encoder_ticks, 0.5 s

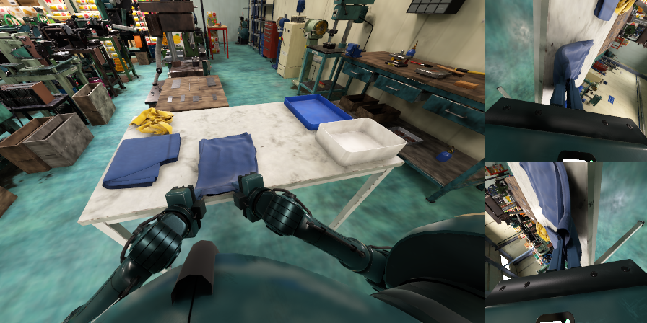R joints 12 27 -46 138 -5 -77 -43, 407 -62 114, 79 30 -53, -55 -2 -84, 6. L joints 12 22 -50 138 -13 -83 -40, 402 53 115, 82 -22 -53, 55 3 84, 5. Torso joints 378. Base. Head -12 44. Camera 110 -17 509, 70 -15 -69, -21 -98 0
2182,2356,1521,3623,1990,1174,1564,6,2184,2301,1479,3616,1897,1109,1597,5,378,0,0,2048,1911,2548

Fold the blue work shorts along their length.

2348,2249,1619,3631,2248,854,1542,5,2325,2161,1591,3623,2124,799,1543,0,378,0,0,2048,1911,2548
